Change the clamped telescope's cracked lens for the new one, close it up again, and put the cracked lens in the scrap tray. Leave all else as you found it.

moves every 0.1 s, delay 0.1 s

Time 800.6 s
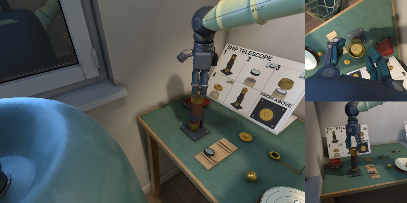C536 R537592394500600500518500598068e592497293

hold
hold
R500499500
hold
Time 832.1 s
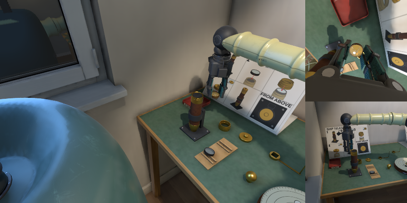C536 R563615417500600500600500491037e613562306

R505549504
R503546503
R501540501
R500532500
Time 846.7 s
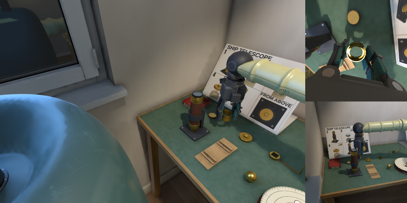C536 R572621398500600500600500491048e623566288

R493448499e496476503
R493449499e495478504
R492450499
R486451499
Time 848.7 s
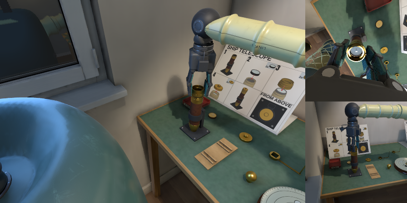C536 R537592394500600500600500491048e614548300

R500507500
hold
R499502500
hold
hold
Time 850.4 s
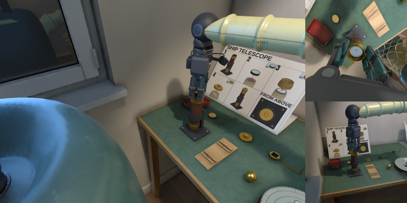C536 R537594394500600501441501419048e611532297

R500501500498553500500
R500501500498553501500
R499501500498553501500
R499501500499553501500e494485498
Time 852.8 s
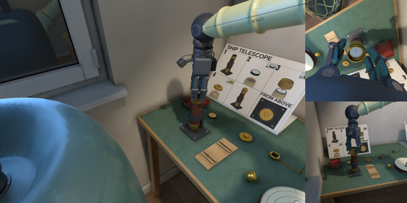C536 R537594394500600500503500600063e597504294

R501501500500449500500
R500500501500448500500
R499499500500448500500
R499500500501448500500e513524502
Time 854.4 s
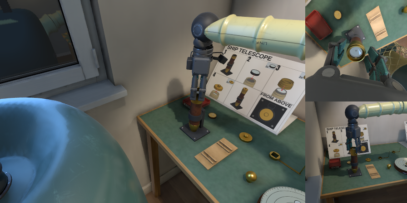C536 R537593394500600500494500400063e612537298

R500501500500448500500
R500500500501448500500e503516503
R499500500501448501500
R500500500500448500500
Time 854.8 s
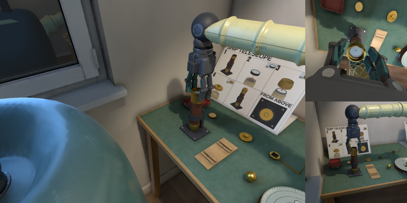C536 R537594394500600501566501425063e614544299

R500500500500448500500
R499499500500451500500e501513504
R499500500500464500500
R500501500500479500500
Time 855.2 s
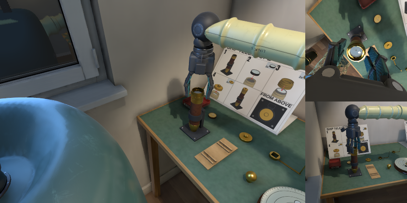C536 R537594394500600500599500483063e614549300

R499500500500490500500
R499499500
hold
R500500500500501500460
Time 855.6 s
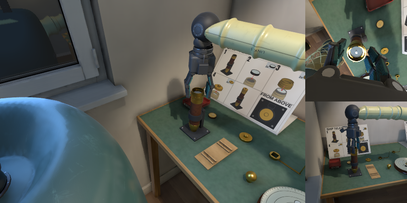C536 R537594394500600500600500492063e614549301

R500500500500501500460
R500500500500500500460
R499500500500500500460
R499500500500504500490
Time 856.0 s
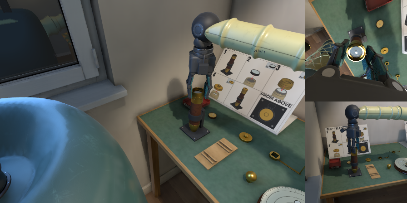C536 R537594394500600500600500491048e614549301

R499500500500522500490
R500500500500542500490
R500500500500551500500e498489498
R500500500499553499500
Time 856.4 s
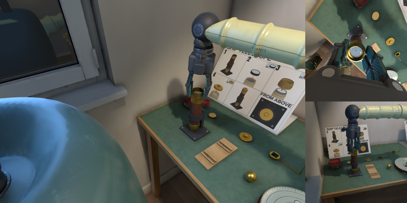C536 R537594394500600500582500443048e614546300

R500500500499553500500
R500500500499553499500e497488499
R500500500499553499500
R500500500499553500500
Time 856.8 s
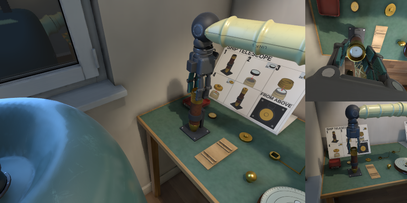C536 R537594394500600501518501402048e613540298

R500500500499554500500
R500500500498554500500
R500500500498553500500e496487499
R500500500498553500500
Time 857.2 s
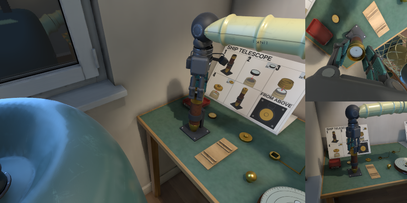C536 R537594394500600501442501419048e611533297

R500500500498554500500
R500500500499554501500
R500500500499553501500
R500500500499553501500e494484497
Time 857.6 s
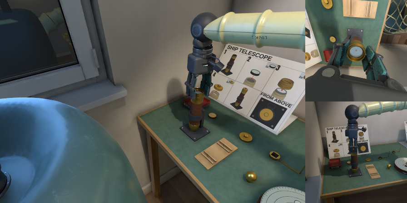C536 R537594394501600500401501486048e608524296

R499500500499553501500
R499500500499553501500
R499500499500553500500e492482497
R499500500500553500500
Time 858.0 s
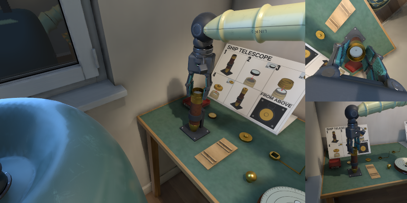C536 R538594394500600500420500561048e604517295

R499500500500553500500
R499500500499553500500
R499500500499553500500
R499500500499549500500e486479498
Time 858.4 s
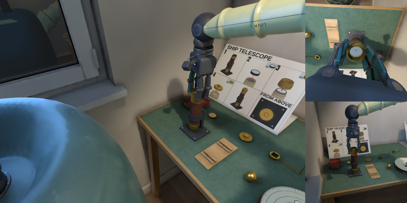C536 R538594394500600500487500599048e599507294

R499500500499532500500
hold
hold
hold
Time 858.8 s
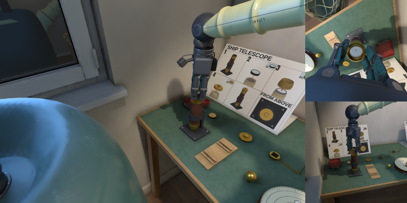C536 R538594394500600501516499599048e597503293

R499500500499500500515
hold
hold
hold
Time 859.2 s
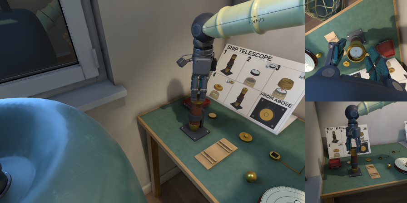C536 R537594394500600500516500599063e597503294

R500499500500488500500
R499499500500467500500
R500500500501453500500e515523503
R500501501501448500500
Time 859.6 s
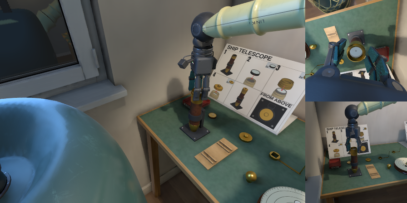C536 R537594394500600500484500599063e598506294

R500501500500448500500
R499500500500448500500
R500500500501448500500e511523502
R500500500501448500500
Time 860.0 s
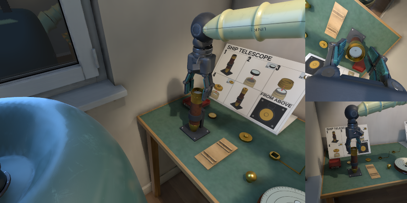C536 R537594394500600500414500551063e605518295

R500500500500448500500
R499500500500448500500
R500500500500448500500e508521504
R500500500500448501500
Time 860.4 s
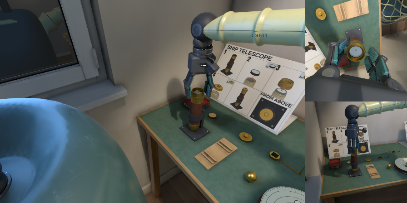C536 R537594394500600500403500476063e609527296

R500501500500448501500
R499500500501448500500
R499500500501448500500
R500500500500448500500e504517504
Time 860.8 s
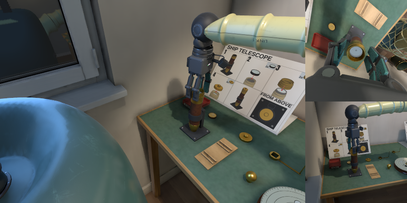C536 R537594394500600501448500414063e611534297

R500501500500448500500
R499500500500448500500
R499500500500448500500e503516504
R500500500501449500500
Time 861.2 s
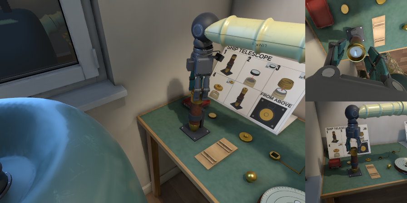C536 R537594394500600500523500403063e613541299

R500501500501448500500
R500500500500448500500e502514503
R499500500500448500500
R499500500500448500500
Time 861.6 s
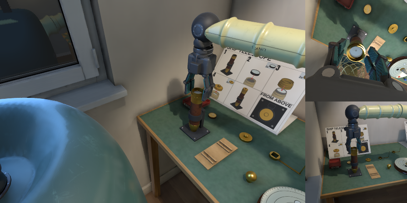C536 R537594394500600500585500447063e614547300

R500500500500457500500
R500500500500472500500
R500500500500485500500e501506501
hold
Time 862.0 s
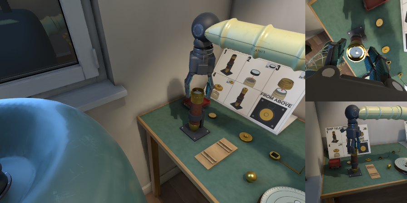C536 R538594394500600500600500491063e614550301

hold
hold
R499500500500500500460
R499500500500500500460
R500500500500500500460
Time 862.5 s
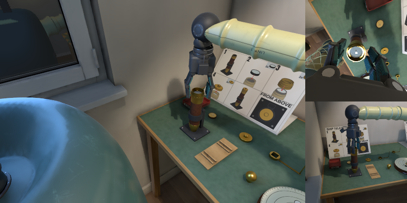C536 R537594394500600500600500492059e614550301

R500499500500500500460
R500500500500500500490
R500500500500500500490
R499500500500512500490
R499500500500533500500
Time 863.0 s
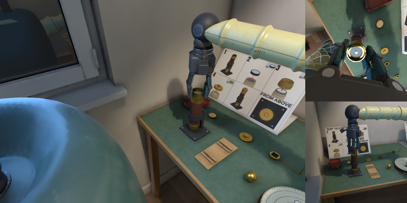C536 R537594394500600500600500492048e614550301

R499500500500548500500e498488498
R500500500500553500500
R500500500499553500500e498489498
R500500500499553500500
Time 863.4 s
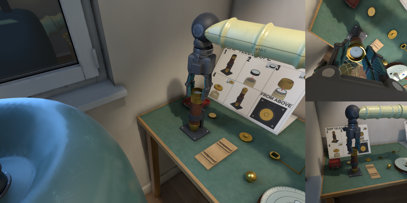C536 R537594394500600500569501428048e613544299

R500500500499553500500
R500500500499554499500e497487499
R500500500499553499500
R500500500499553500500
